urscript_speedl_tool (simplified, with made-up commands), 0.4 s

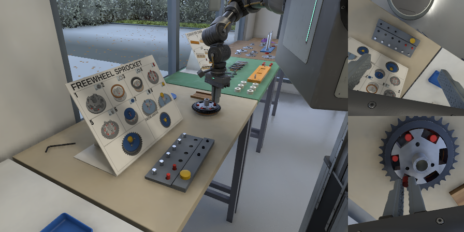R 189 418 984, 0 100 0, -58 0 82, 9. L 90 13 565, 0 100 0, -19 0 -98, 110. Base. Camera 1358, 0 45 89, 100 0 0

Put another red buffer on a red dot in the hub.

right: speedl(in_tool([-0.003, 0.001, 0.039, 0.00, 0.00, 0.00]), a=5)
right: rq_move(254)
left: speedl(in_tool([0.000, 0.000, 0.000, 0.00, 0.00, 0.00]), a=5)
left: rq_move(0)
set_base([0.000, 0.000, 0.000])
